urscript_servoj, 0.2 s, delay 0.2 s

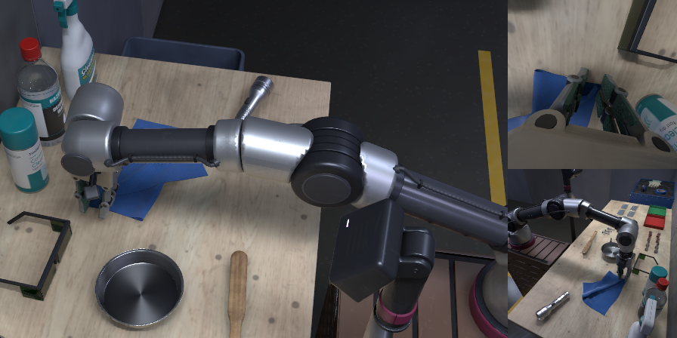R joints -90 62 39 0 73 99, 333 716 30, 1 9 -100, 16 98 9, 26. Camera -488 391 1214, 62 3 -78, 12 -99 6
servoj([-1.5699, 1.0878, 0.6822, -0.0084, 1.2754, 1.7279])
rq_move(196)

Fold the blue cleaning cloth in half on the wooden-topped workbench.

servoj([-1.5658, 1.0562, 0.7106, -0.0127, 1.2776, 1.7423])
rq_move(177)
